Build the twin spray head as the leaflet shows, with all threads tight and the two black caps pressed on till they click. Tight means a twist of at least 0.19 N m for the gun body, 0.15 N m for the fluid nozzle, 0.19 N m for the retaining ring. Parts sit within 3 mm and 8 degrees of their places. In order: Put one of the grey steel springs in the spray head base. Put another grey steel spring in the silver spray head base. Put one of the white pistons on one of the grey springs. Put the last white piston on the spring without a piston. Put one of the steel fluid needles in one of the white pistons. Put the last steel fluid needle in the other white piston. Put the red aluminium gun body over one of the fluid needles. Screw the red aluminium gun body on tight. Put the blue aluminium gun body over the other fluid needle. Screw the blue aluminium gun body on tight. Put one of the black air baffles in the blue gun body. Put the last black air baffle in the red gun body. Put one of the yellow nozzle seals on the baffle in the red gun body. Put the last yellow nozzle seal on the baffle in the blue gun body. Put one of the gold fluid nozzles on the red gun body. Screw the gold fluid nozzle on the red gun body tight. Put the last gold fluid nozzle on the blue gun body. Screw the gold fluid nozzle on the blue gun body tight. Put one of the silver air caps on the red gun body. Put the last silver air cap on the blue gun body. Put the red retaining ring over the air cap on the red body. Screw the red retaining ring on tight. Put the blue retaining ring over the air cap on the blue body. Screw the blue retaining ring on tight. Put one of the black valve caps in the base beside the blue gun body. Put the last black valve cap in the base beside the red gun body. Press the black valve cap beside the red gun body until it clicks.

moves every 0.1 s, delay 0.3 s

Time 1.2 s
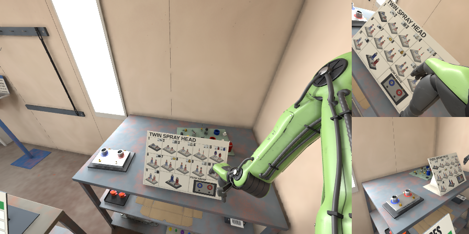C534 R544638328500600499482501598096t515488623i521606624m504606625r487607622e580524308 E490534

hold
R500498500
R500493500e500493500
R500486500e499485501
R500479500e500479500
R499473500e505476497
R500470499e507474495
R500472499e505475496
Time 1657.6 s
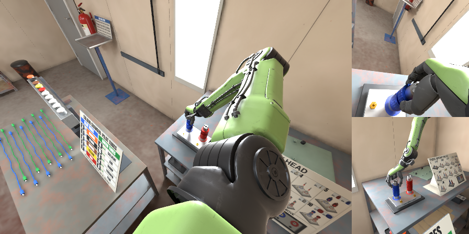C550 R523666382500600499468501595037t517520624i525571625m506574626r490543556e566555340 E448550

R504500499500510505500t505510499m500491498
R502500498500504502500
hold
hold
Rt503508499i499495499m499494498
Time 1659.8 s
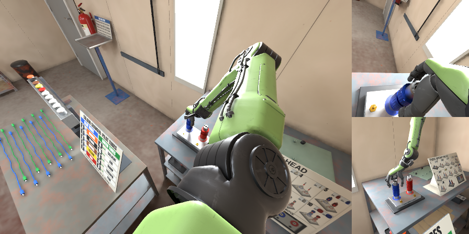C550 R523666382499600499477501597062t515508624i524585626m507585625r490540566e561553343 E448550

R500501500501484499500
R499501500501484498500
R499501500500484499500
R500501500499484501500
R501500500498485503500
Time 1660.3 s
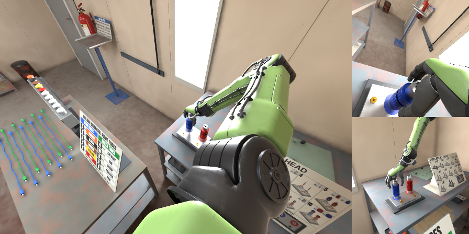C550 R523667382501600500448501585062t515508624i524585626m507585625r490540566e571559337 E448550

R501499499499485502500
R500499499501484501500
R499499499503484499500
R500498499504484498500
R499498499504484498500
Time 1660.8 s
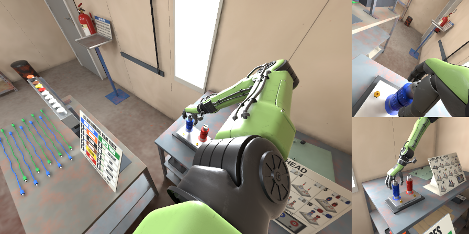C550 R523667382500600499426501567062t515508624i524585626m507585625r490540566e574561335 E448550

R499498499505484498500
R500499499506485498500
R500499499506486498500
R500499498503491498500
R500499499501496499500
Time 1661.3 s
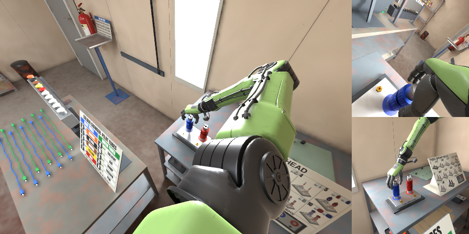C550 R523666382502600507410499543062t515508624i524585626m507585625r490540566e574562335 E448550

hold
hold
hold
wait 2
R500499500
hold
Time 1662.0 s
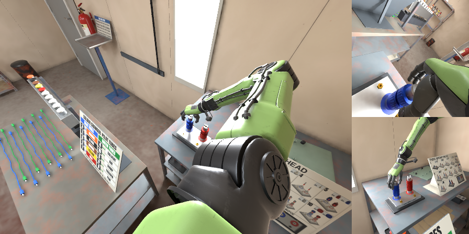C550 R523666381503599512405499533062t515508624i524585626m507585625r490540566e574561335 E448550

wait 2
Rt500505500i500496500m500495500
hold
Rt500505500i500496500m500495500
Rt500504500i500495500m500495500
Rt500504500i500495500m500495500
Rt500504500i500495500m500495500
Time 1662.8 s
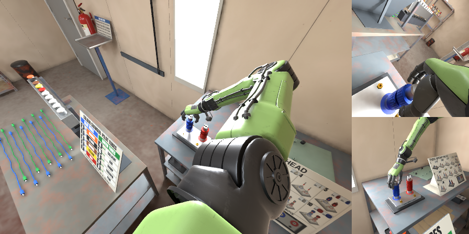C550 R523666382503599512405499533057t515510624i524583626m507582625r490540566e574561335 E448550

Rt500504500i500494500m500495500
Rt500504500i500494500m500495500
Rt500504500i500494500m500501500
R500500500t500501500i500499500m500499500
Rt500508499i499496499m500495499r500500499
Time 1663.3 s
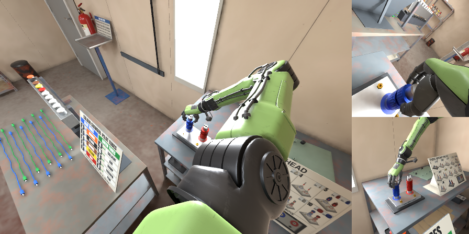C550 R523666381503599512405499533042t515517624i524575626m506574625r490540566e574561335 E448550

Rt501515497i499493498m500491498r500500497
hold
Rt501515497i499492498m499491497r500500497
R500500500499503500500r500500497
R500500501497508501500
R500501502496512502500m500492498r500500497
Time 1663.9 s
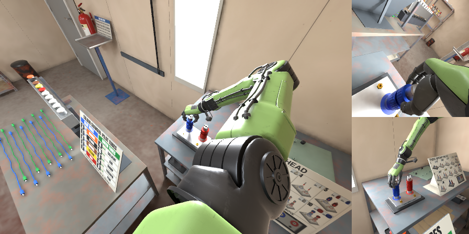C550 R523666381503599512405499533038t516519624i524572625m507573625r490540563e574562335 E448550

R501501502495514502500t502517497i499492499m500491498
R501501502495514502500t503519496i499491498m500490497r500501497
R501501502496514502500t505521496i498490498m500489497
R501502502496514502500t507521496r500501498
R502502502496515501500t509521496r500501499
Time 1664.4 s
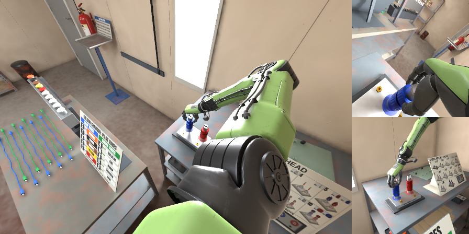C550 R523666382502600505412499548038t512519624i524571625m507573625r490540559e574561335 E448550

R502502502497512501500t510521496m498488497
Rt511521495r499501499
hold
Rt512522495r500501499
hold
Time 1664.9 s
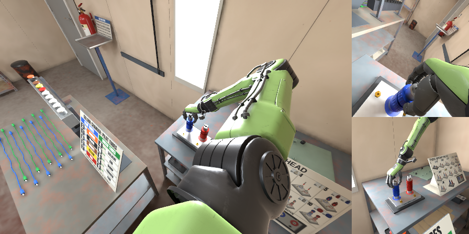C550 R523666382499600499424501565037t510519624i524570625m507573625r490542556e574561336 E448550

hold
Rt505511498i499495499m500494498
Rt499500500i500499500m500500501
Rt499499500i500501500m500502500
Rt500498500i500503500m500503500
Rt500497500i500504500m500504500
Rt501492500i499510500m500507500r500499503
Rt502492500i499512500m500509500r500499505
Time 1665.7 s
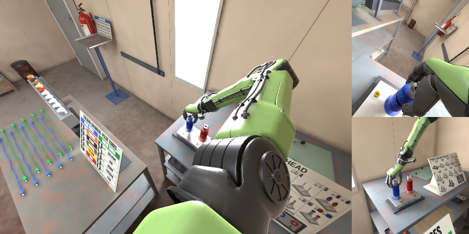C550 R523666382499600498424501565040t512517624i525572625m506574626r490543555e574561335 E448550

Ri499508500r500499505
Rt502498501r500499506
Rr500499505
Rt501500500r500499504
hold
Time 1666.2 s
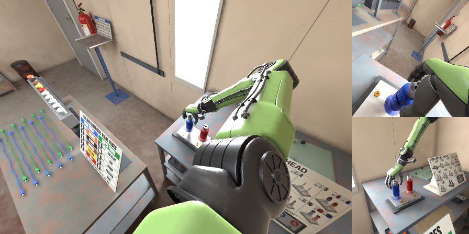C550 R523667382499600498425501566060t513509624i524584625m506584626r490542561e574561335 E448550

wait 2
Rr500500501
R500494500e500494500
R500486500e500486500
R500478499e499479501
R500474499e498475502
R500473498e498474502
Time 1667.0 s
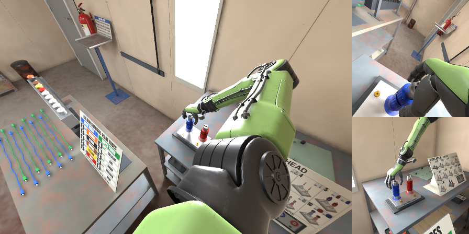C550 R523667382499600498425501566061t514509624i524584625m506585626r490541566e574561335 E448550

R500476499e500477500
R501483499e502483499
hold
hold
hold
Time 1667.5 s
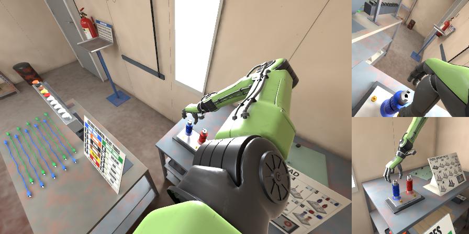C550 R523666382500600498425501566061t514509624i524584625m506585626r490541566e574561335 E448550

hold
hold
R502499503500501499500t501506500i500494500m500494500
R506499506501502498500t501503500i500496500m500495500
R511499512501503497500t501507500m500497499r500500499
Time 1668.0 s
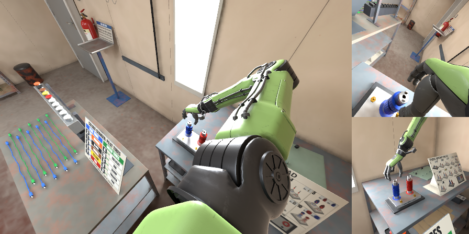C550 R523667382499600498425501566061t514509624i524584625m506585626r490541566e574561335 E448550

R515498516501504497500t500503500i500497500m500497500r500499500
R517497520501505496500t500504500i500495500m500495500
R518496521502505496500t500504500i500495500
R518494522503505496500t500504500i500495500m500495500
R518493523503506496500t500504500r500501500
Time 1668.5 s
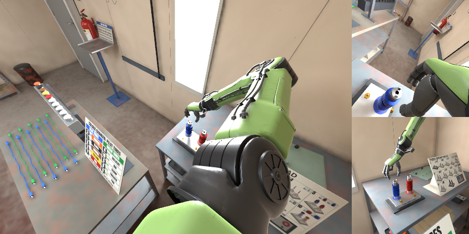C550 R527666387503600499427502569049t515515624i524580625m506580625r490540566e573560336 E448550

R519492524503506495500t500504500i500497500r500501499
R519491524503506495500t500512498i499494499m500494498r500500497
R517490524503505496500t500501500i500500499m501500500r500499500
R515489523503505496500i500502500r500500501
R515488524503505496500m500503501
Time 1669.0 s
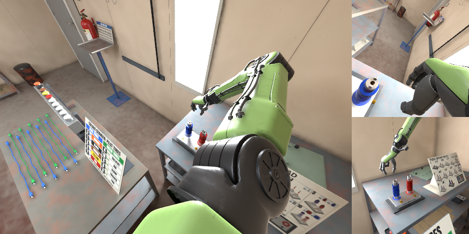C550 R537663399510599503435504576037t515520624i524573625m506573625r490540566e569557339 E448550

R515487523504505497500
R514486524504505497500t500499500
R513485524504505497500
R511486521504505497500
R509488518504504498500
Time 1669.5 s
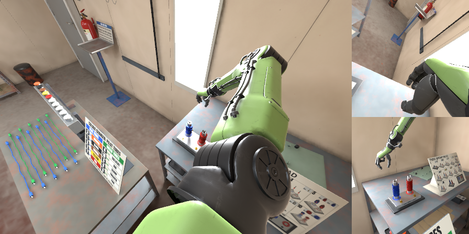C550 R546657411517598507442504582036t515522624i523573625m506573625r490540566e565554341 E448550

R507490513503503498500
R505493509502502499500
R503496505501501499500
hold
hold
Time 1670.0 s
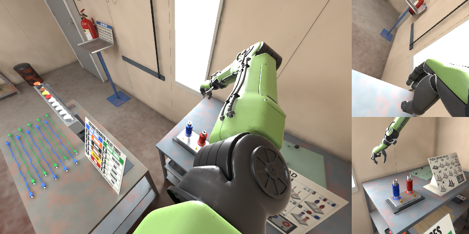C550 R552651422522597512449501586036t515521624i523573625m506573625r490540566e561553343 E448550

hold
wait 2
B500500493
B500500480
R502500499 B500500464
B500500450
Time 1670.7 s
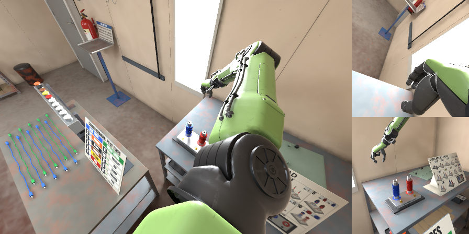C550 R552650423523597512450501586036t515521624i523573625m506573625r490540566e560553344 E448550

B500500440
R502500499 B500500431
R501500499 B500500425
B500500423
B500500424
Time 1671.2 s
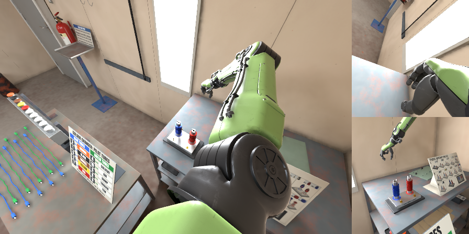C550 R553650423523597512450501586036t515521624i523573625m506573625r490540566e560553343 E448550

B500500427
B500500434
B500500444
B500500455
R498499500 B500500468
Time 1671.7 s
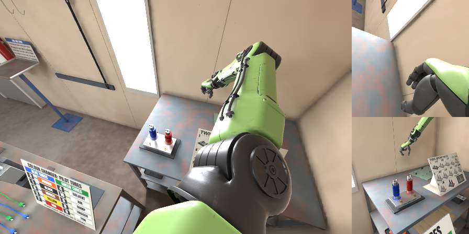C550 R553650423522597512450501586036t515521624i523573625m506573625r490540566e560553343 E448550

B500500483
R497499500
hold
hold
R499500500
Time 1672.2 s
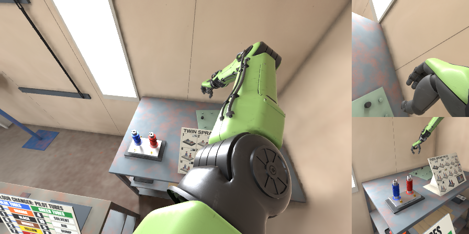C550 R553650423522597513450500586036t515521624i523573625m506573625r490540566e560553343 E448550

hold
hold
hold
hold
hold
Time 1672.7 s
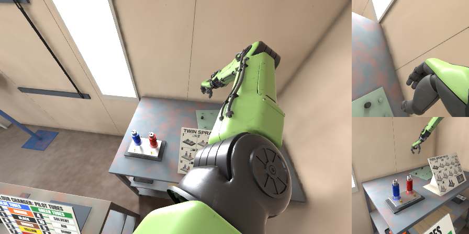C550 R552650423523597513450501586036t515521624i523573625m506573625r490540566e560553344 E448550

hold
R500500499
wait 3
R499501499
R499505499e501505500
R500510500e501511500
R500516500e501518500
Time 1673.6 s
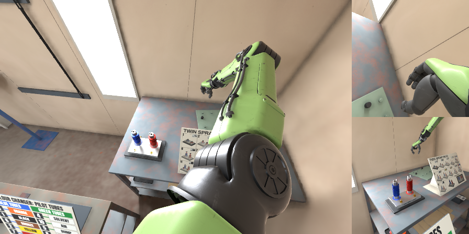C550 R552650423522597513450501586036t515521624i523573625m506573625r490540566e560553343 E448550

R500521501e499520500
R500527500e498523501
R500529501e497523501
R500528501e498523501
R500525502500499501500e500523500
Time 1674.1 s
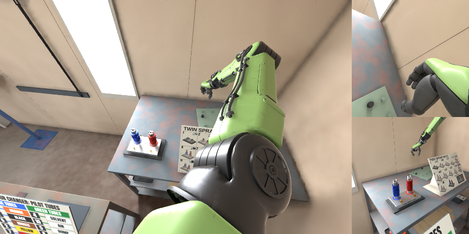C550 R552650423522597512450501586036t515521624i523573625m506573625r490540566e560553344 E448550

R500526502e500523500
R500526502e500523500
R500525502e500523500
R500525502e501523500
R500526502e500523500
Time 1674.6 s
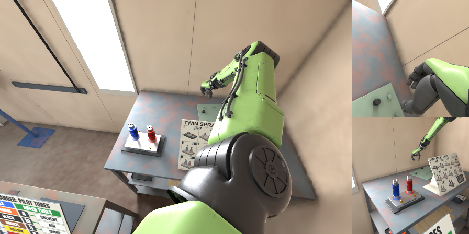C550 R552651422524596512450501587036t515521624i523573625m506573625r490540566e560553344 E448550

R500525501e500523500
R500525502e500523500
R500525502e500523500
R500526502e500523500
R500526501e500523500
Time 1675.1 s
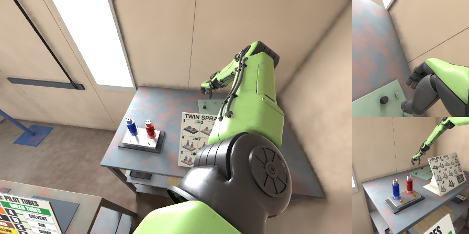C550 R552651422523596512450501587036t515521624i523573625m506573625r490540566e560553344 E448550

R500526501e500523500
R500523502e501523499
R500518502e502523499
R500512501e502515499
Re501506500
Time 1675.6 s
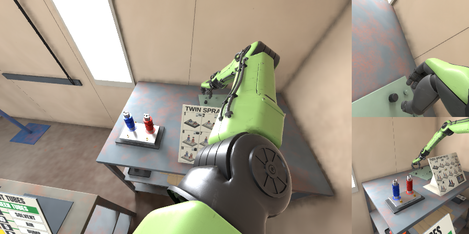C550 R552651422523596512450501587036t515521624i523573625m506573625r490540566e560553344 E448550

hold
hold
hold
hold
R500500501
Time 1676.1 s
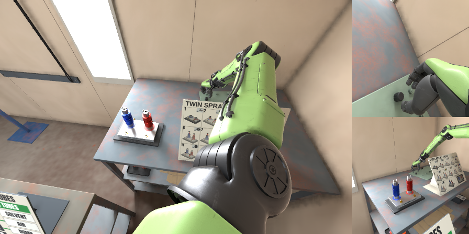C550 R552650423522597512449501586036t515521624i523573625m506573625r490540566e560553343 E448550

hold
hold
hold
R500502500
R500508500e500509500
R500516500e500517500
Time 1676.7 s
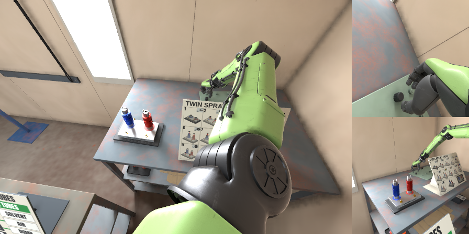C550 R552650423522597512449501586036t515521624i523573625m506573625r490540566e560553344 E448550

R500521500e500521500
R500519500e500519500
R500511500e500512500
hold
hold
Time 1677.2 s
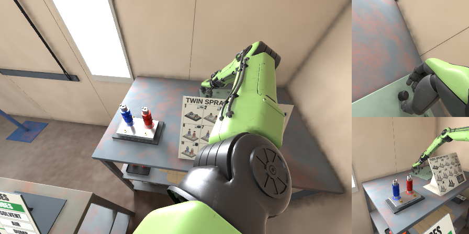C550 R552650423522597512449501586036t515521624i523573625m506573625r490540566e560553344 E448550

hold
hold
Rt500504500i501496500m500495500
hold
Rt500504500i500496500m500495500
Rt500503500i500495500m500495500
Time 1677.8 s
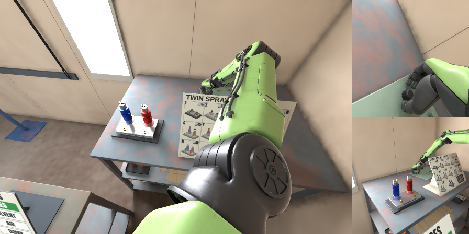C550 R552649423522597513449500586036t515521624i523573625m506573625r490540566e560553344 E448550

Rt500503500m500495500
Rt500503500i500495500m500495500
Rt500504500i500495500m500495500
Ri500495500m500495500
Rt499501500i500495500m500497500
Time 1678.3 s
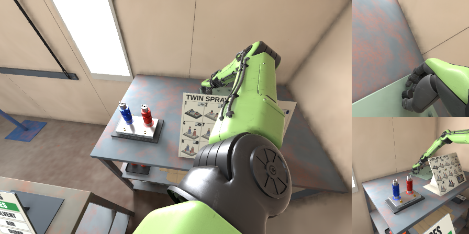C550 R552649423522597513450500586024t515527624i524567625m506565625r490540566e560553344 E448550

Rt499499500i500495500m500500499
Ri500494500
R500501499i500494500
Rt500502500i500498500
Rt501508499i499498499m500498500r500500499
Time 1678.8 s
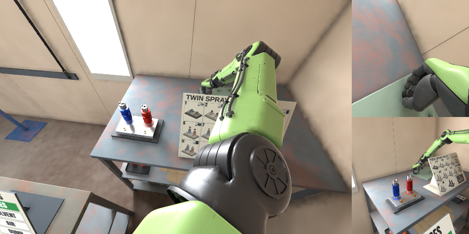C550 R552649423522597513450500586018t515528625i524561626m506561626r490540566e560553344 E448550

Rt501512497i499497498m500496499r500500497
Rt501510497i499496498
Rt501510497i499494498m500495498r500500497
Rt501509498r500500497
hold
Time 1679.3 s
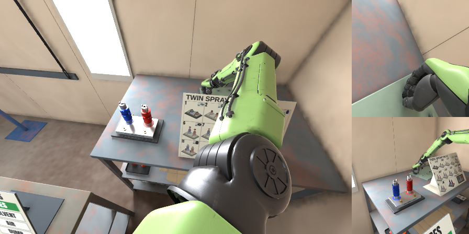C550 R552649423522597513449500586015t515529625i524559626m506561625r490540565e560553344 E448550

Rr500500497
R500498499
R500493499r500501497e500493500
R500487500t501508498i499496499e500487500
R500482500t501507499i499497499m500496499r500501499e500482500
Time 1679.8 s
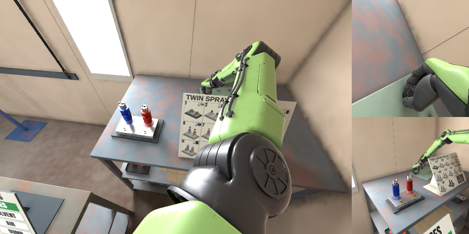C550 R552649423522597513449500586015t515529624i524558625m506560625r490540560e560553344 E448550

R500477499r500501500e501480500
R499473499e502477499
R500470499e502477499
R500471499e501477499
R500472498e501477500
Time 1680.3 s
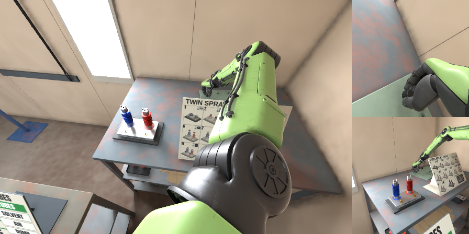C550 R552649423522597512449501586015t515529625i524558626m506560625r490542558e560553344 E448550

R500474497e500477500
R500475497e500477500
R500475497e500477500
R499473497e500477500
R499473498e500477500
